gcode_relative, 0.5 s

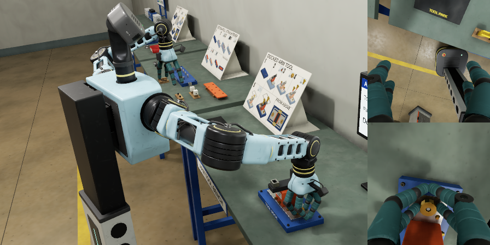R 337 -483 48, 0 0 -100, -99 12 0, 0, tips 19 -6 131, 19 6 131, -19 20 131, -19 -22 131. L 380 327 280, 0 0 -100, 0 -100 0, 112, tips 19 66 131, 19 -66 131, -19 -66 131, -19 66 131. Base. Camera -408 -1186 807, 44 80 -40, 85 -52 -12

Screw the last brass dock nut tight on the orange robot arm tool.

T1 G91 G1 X-6.0 Y0.9 Z-0.2 A0.3 B-0.4 C-16.8 S0.2
T1 M100 (thumb) 0.0 15.8 -11.6
T1 M100 (index) 0.0 -20.9 -21.3
T1 M100 (middle) 0.0 -23.0 -18.3
T1 M100 (ring) 0.0 23.6 -18.3
T2 G91 G1 X0.0 Y-0.6 Z0.2
